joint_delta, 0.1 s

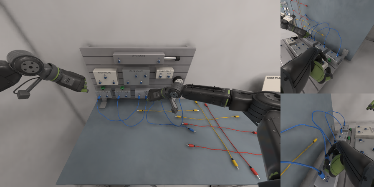R joints 91 39 -104 94 80 -29 -48, 592 -90 980, 66 -5 -75, -6 99 -12, 3, tips 18 34 106, 18 58 108, 6 45 63, -10 43 57, -22 41 51. L joints 108 72 -91 109 94 -66 -82, 518 328 1144, 73 29 -61, 7 86 50, 13, tips 18 -27 107, 17 -67 108, 6 -44 75, -10 -40 66, -21 -39 60. Torso joints 464. Base. Head 0 40. Camera 109 1 1442, 76 0 -65, 0 -100 0

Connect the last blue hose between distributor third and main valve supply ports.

R499498501493507501491498t500503498i501495497m500500500r500500500l500500500 L500500500500500500500501t500501500i500500500m500500500r500500500l500500500 B500500500
